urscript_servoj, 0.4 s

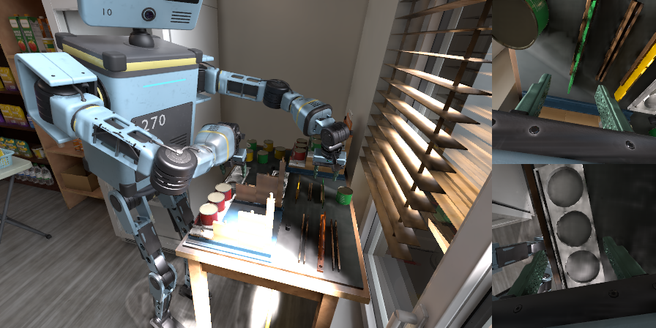R joints 78 -5 -96 99 66 -72 0, 250 174 63, -8 30 -95, 97 25 0, 77. L joints 93 28 -100 56 78 -87 -45, 580 326 74, -7 29 -95, -97 -25 0, 61. Torso joints 502. Base. Camera 720 -542 551, -44 77 -46, 86 51 2
servoj([1.3561, -0.0881, -1.6672, 1.7235, 1.1534, -1.2613, 0.0069]) # right
rq_move(77) # right
servoj([1.6190, 0.4874, -1.7371, 0.9834, 1.3686, -1.5143, -0.7797]) # left
rq_move(113) # left
set_torso([0.502])
set_base([0.000, 0.000, 0.0000])

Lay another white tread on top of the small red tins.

servoj([1.3040, -0.0838, -1.7213, 1.6691, 1.1015, -1.1988, -0.0246]) # right
servoj([1.6176, 0.4857, -1.7373, 0.9814, 1.3685, -1.5134, -0.7801]) # left
set_base([0.000, 0.000, 0.0002])
